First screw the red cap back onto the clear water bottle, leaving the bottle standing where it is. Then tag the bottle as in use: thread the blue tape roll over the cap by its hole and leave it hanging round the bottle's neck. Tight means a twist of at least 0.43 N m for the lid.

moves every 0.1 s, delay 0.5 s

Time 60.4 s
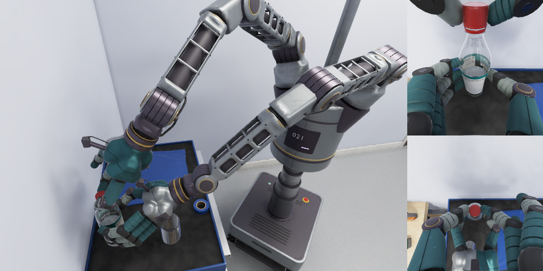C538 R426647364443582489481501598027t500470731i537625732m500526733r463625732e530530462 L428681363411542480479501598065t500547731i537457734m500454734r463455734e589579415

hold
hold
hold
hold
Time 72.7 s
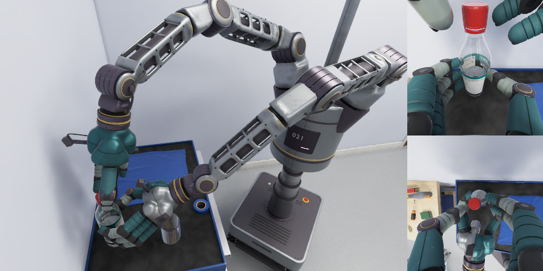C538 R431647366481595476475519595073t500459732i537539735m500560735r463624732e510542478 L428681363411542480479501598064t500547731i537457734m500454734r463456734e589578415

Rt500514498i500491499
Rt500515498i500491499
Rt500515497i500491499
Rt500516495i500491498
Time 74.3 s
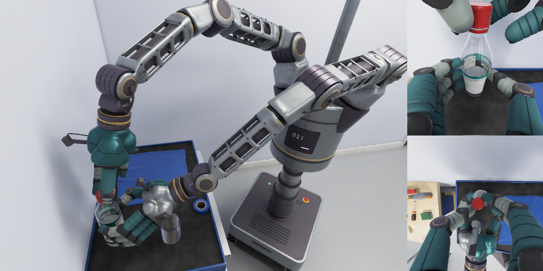C538 R431647365480595476477519595044t500488730i537530737m500560735r463624732e511542477 L428680363412542480479502598064t500548732i537459734m500456734r463456734e589578416

R502497500500505499500t500503500 L502501502
R502498500499504499500t500504500
R502498500t500508498
Rt500512496
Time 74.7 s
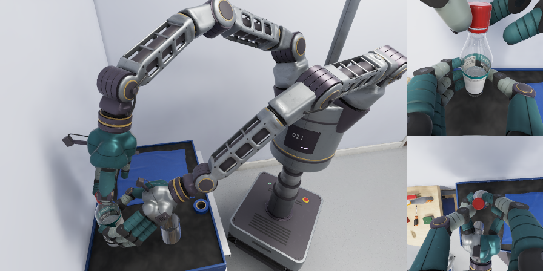C538 R431647364478595478484519597043t500489729i537531737m500560735r463624732e513542475 L428681363412542480479501598064t500548732i537459734m500455734r463456734e589578416

Rt500515493
hold
hold
hold
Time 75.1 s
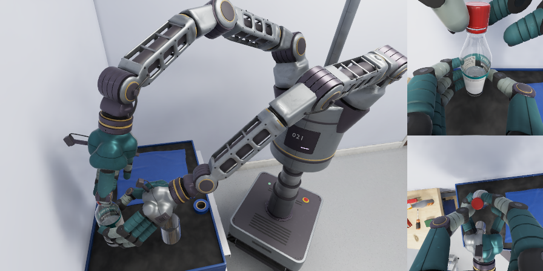C538 R431647363477595479488519597046t500486732i537528737m500560735r463624732e513542474 L428681363411542480479501598064t500548732i537458734m500455734r463456734e589578415

R502498500500503500500
R502498500500506500500
R503498499500508499500
R503498499499508499500
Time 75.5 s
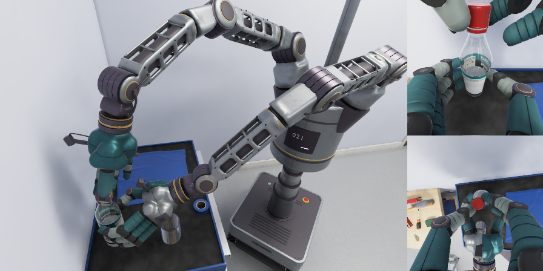C538 R431647363477595479488519597044t500488731i537530737m500560735r463624732e513542474 L428681363411542480479501598064t500548732i537458734m500455734r463456734e589578415

R502498499499508500500t500502498
R502498499499508500500t500504497
Rt500504496
Rt500507496
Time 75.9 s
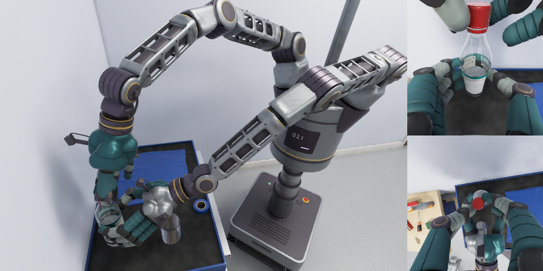C538 R431647363476595481495519598043t500489731i537530737m500560735r463624732e514542472 L428681363411542480479501598064t500548732i537458734m500455734r463456734e589578415

Rt500509496
Rt500512496
hold
hold
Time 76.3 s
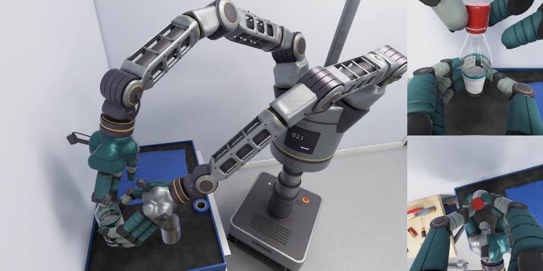C538 R431647363474595482503519598045t500487730i537528737m500560735r463624732e515543470 L428681363411542481479501598064t500547731i537458734m500455734r463456734e590578415

hold
R502498501500504499500
R502498500500506499500
R503499499500507500500
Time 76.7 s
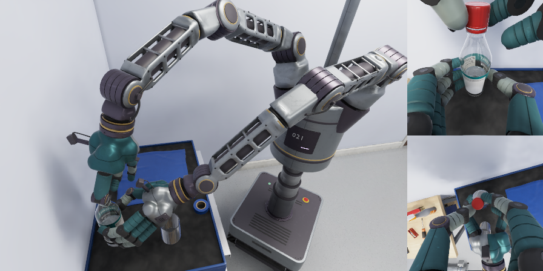C538 R431647363474595482502519598044t500488730i537529737m500560735r463624732e515543470 L428681363411542481479501598064t500547731i537458734m500455734r463456734e590578415

R502498499499507500500
R502498500499507500500
R502498500499507499500
hold
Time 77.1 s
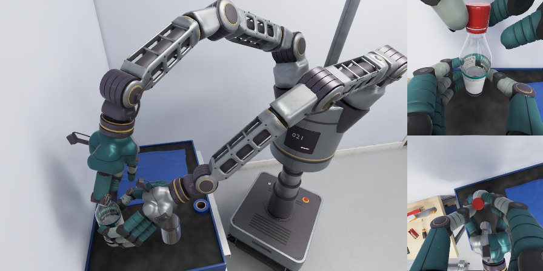C538 R431647362474595483506519598043t500488730i537529737m500560735r463624732e516544469 L428681363411542481480501598064t500547731i537458734m500455734r463456734e590578415

Rt500502499
Rt500503498
hold
R502498501t500506498
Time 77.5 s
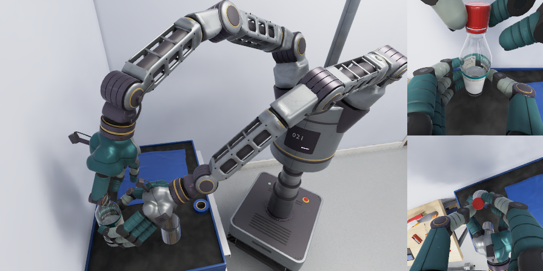C538 R431647362472595485514519597043t500489730i537529737m500560735r463624732e517544467 L428681363411542481480501598064t500547731i537458734m500455734r463456734e590579414

Rt500508497
Rt500510497
R502498501500503500500
R503498500500506500500
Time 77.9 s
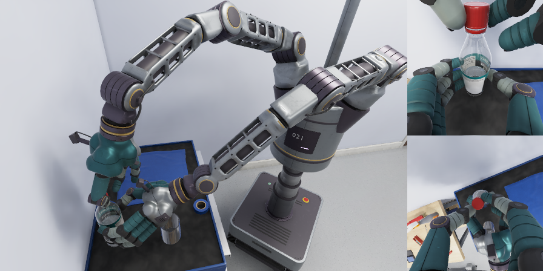C538 R431647362472595486514519597045t500487730i537528737m500560735r463624732e517544467 L428681363411542481480501598064t500547731i537458734m500455734r463456734e590579414

R503498500499507500500
R503499500499508499500
R502498500499507499500
R502499500
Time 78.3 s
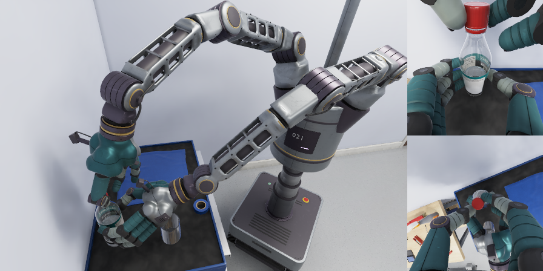C538 R431647362472595486514519597043t500488730i537529737m500560735r463624732e517544466 L428681363411542481480501598064t500547731i537458734m500455734r463455734e590579414

R502499500500503500500
hold
hold
hold
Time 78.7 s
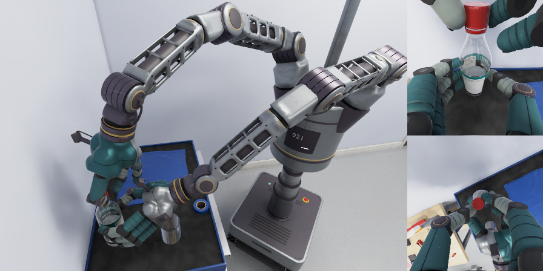C538 R431647362471595488522519596043t500489730i537529737m500560735r463624732e519546464 L428681363411542481480501598064t500547731i537458734m500455734r463456734e590579414

R502498503499498499500t500501499i500493498 L502499501t500491499i500505499m500506499r500505499
R502498503499494499500t500499500i500499500 L502498501t500499500i500501500m500501500r500501500
R502498504499492499500i500499500m500501500 Lt500501500i500499500m500499500r500499500
R502498503499492499500t500499500i500499500m500502500 L502497501t500501500i500498500m500498500r500498500
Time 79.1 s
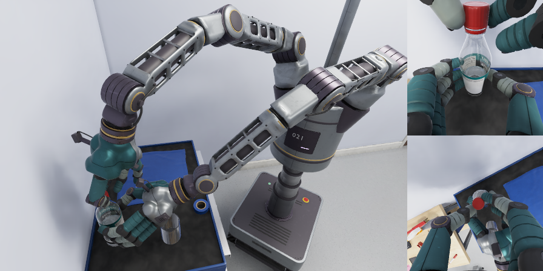C538 R431647361471595489523518596043t500489730i537529737m500560735r463624732e519546464 L428681363411542482480501598064t500547731i537458734m500455734r463456734e590579414

R503498503499494499500t500499500i500499500m500503500 Lt500501500m500498500r500498500
R502498502499496499500t500498499i500507502m500504500r500503499 Lt500501500i500498500m500498500r500497500
Rt500484500i500573502m500509500r500520490 Lt500508500i500490500m500492500r500492500
R502497501t500476500i500605488m500513500r500527485 L503496502t500515499i500482499m500487500r500487500
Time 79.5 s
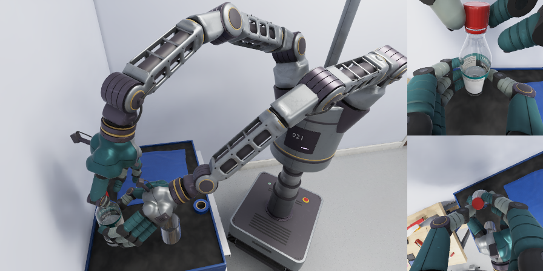C538 R431647362472595486515518597045t500487731i537530738m500560735r463624732e518544466 L428681363411542481480501598067t500549732i537456735m500453735r463454735e590578414

R504490502t500465499i500600476m500510500r500529481 L509493503t500520500i500480500m500483500r500483500
R506480503t500471500i500549481m500504500r500520486e504497496 L518489505t500515500m500487500r500486500e504485496
R509468505t500482501i500529482m500498500r500513490 L527485508t500508500e506474495
R514465507500499501500i500516488m500496500r500507494 L534483509e510467495
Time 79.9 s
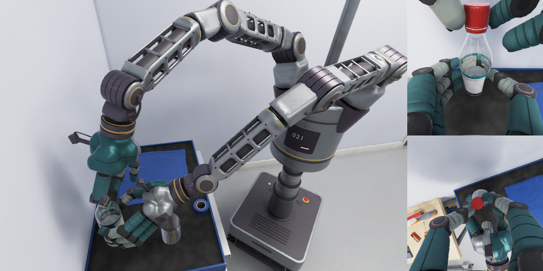C538 R431647362474595484508519598055t500482731i537550743m500565735r463630730e516544469 L428681363411542481479500598074t500552732i537452735m500450735r463450735e589578415

R523477514502496502500i500513490m500495500 L539481507e513465493
R534494520503493503500i500506494m500496500 L541481503e518467489
R542508524504490504500i500506494m500496500r500504496 L542483493e523473482
R546514526505489505500i500506494m500495500 L543486481e527482475
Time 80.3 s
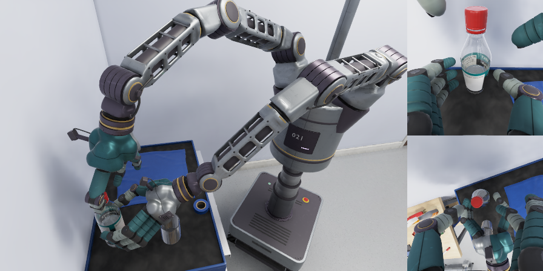C538 R432642363474595483509519598097t500448731i537647721m500573735r463661710e517538470 L434678364411541480478501598109t500570732i537433735m500433735r463433735e590569415

R548517527506489504500i500511490m500495500r500506495 L542489469e532491468
R549519527506489504500m500495500 L540493463e533500465
R548519527506489504500m500495500r500503497 L537495460e534504465
R547520528506489504500i500506495m500495500 L535494460
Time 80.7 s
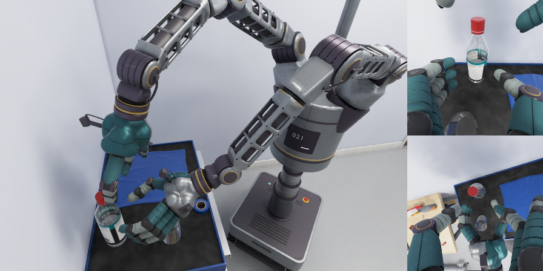C538 R446638371470594483497517599094t500446732i537655715m500568735r463660710e521522479 L452670364412541479477501597110t500571732i537432735m500432735r463432735e596552413

R547520528506490504500m500495500 L533494463
R547520528506490503500i500502498m500495500 L531494465
R547523526507489503500m500495500 L528495469
R545526523507490504500m500495500 L525495472
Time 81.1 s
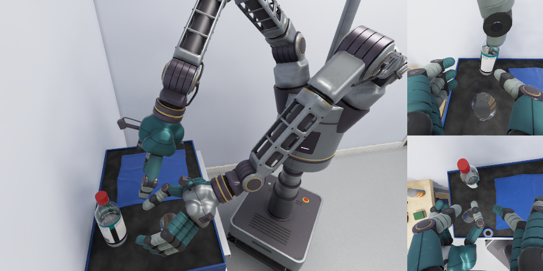C538 R462646381465592483482511598089t500446732i537662709m500562735r463665706e529508486 L465668351412542479478501598110t500571732i537432735m500432735r463432735e608548403

R542533518505493503500m500495500 L522495476
R538537514 L520496478
R533540510 L517497482
R528539507 L515497485
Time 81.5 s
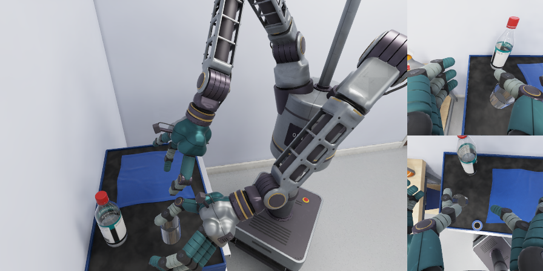C538 R483656393461591483464502593082t500446732i537665706m500556735r463664707e537501488 L479667335411542480479501598110t500571732i537432735m500432735r463432735e619548394

R522537505 L510497491
R516534503
R509531503 L501498501
R504529502
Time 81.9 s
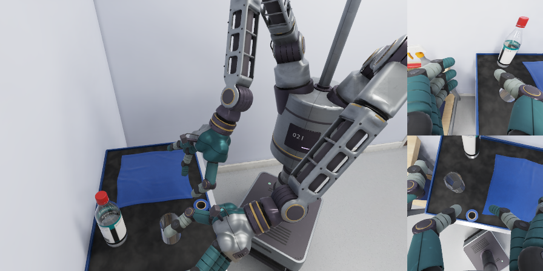C538 R497672398460590484460498592079t500446732i537665706m500552735r463664706e543502479 L486666327411542481479501598110t500571732i537432735m500432735r463432735e626548389

R500524501
R500520500
R500511500e499512488
R501504501
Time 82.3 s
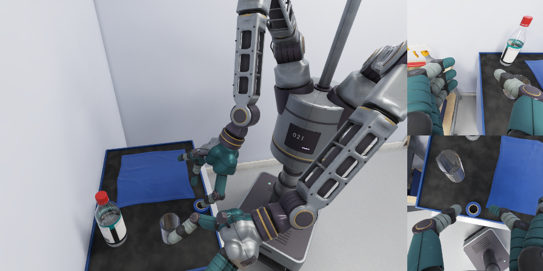C538 R502684399460590485460497592078t500446732i537665706m500552735r463664706e544509469 L488666325411542481479500598110t500571732i537432735m500432735r463432735e627548388

hold
L502498501
hold
hold
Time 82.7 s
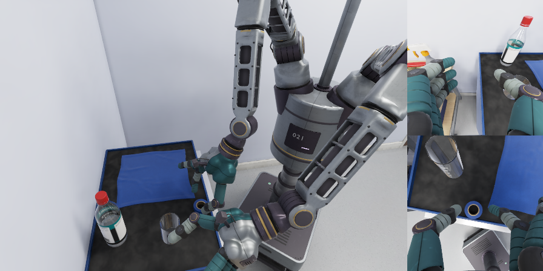C538 R502694398460591485460498592078t500446732i537665706m500552735r463664706e543515463 L487666325411542481479501598110t500571732i537432735m500432735r463432735e627548388

hold
hold
L501498501
L500498500
hold
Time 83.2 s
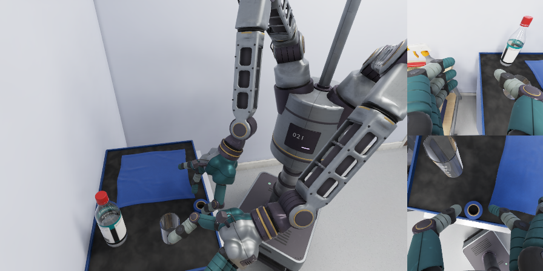C538 R502694399460591485460498592078t500446732i537665706m500552735r463664706e544515463 L487666325411542481479501598110t500571732i537432735m500432735r463432735e627548388

L500499501
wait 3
R501499501500501500500
R502501500500503499500
R503503499501505498500
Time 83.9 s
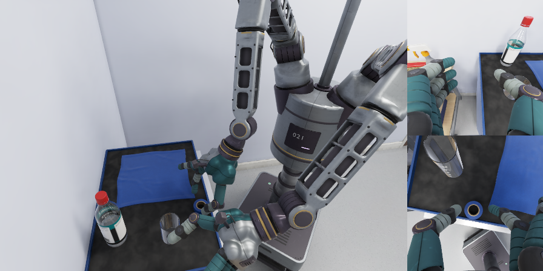C538 R502694399460591485460498592078t500446732i537665706m500552735r463664706e544515463 L487666325411542481479501598110t500571732i537432735m500432735r463432735e627548388

R504504499501506498500
R504504500501506498500
R503503500500505498500
R503503501500504498500
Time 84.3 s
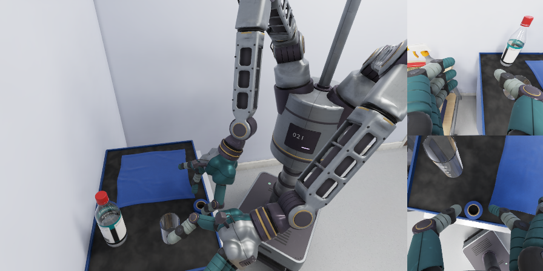C538 R502694398461591486463498593078t500446732i537665706m500552735r463664706e544515463 L487666325411542481479501598110t500571732i537432735m500432735r463432735e627548388

R502503501500503499500
R502504501500502499500
R501504500500501500500
R501504501
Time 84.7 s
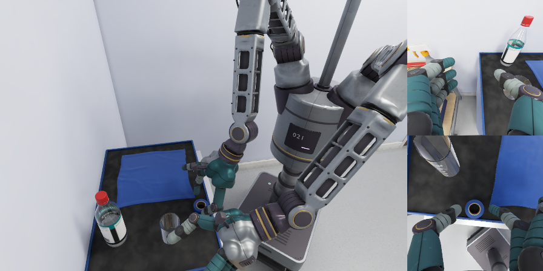C538 R503696398462592490470498595078t500446732i537665706m500552735r463664706e543517461 L487666325411542481479501598110t500571732i537432735m500432735r463432735e627548388

R501503501
R501503501
R501504501
R501504501
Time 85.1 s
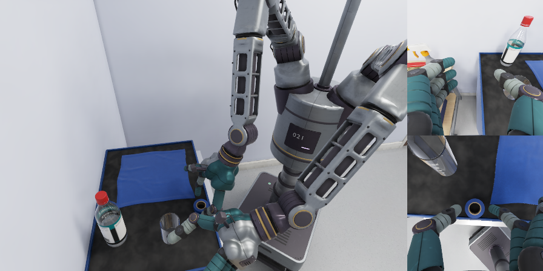C538 R503698398463593492473498596078t500446732i537665706m500552735r463664706e542519460 L487666325411542480479501598110t500571732i537432735m500432735r463432735e627548388

R501504501
R501498501
hold
hold
